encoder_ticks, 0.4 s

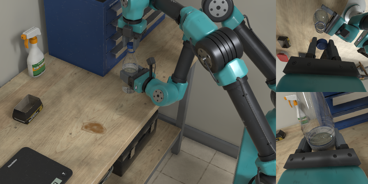R joints -11 44 128 -145 93 -23, 654 -130 114, 90 -43 1, -43 -90 0, 61. L joints -39 47 61 -16 84 126, 642 -98 274, 0 0 -100, -99 10 0, 31. Camera 249 1160 1172, 20 -73 -65, -95 -32 6
1919,2553,3507,397,3104,1790,61,1608,2586,2746,1868,3009,3484,31

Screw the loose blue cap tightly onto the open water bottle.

1917,2552,3520,408,3120,1795,55,1606,2587,2745,1869,3009,3483,25
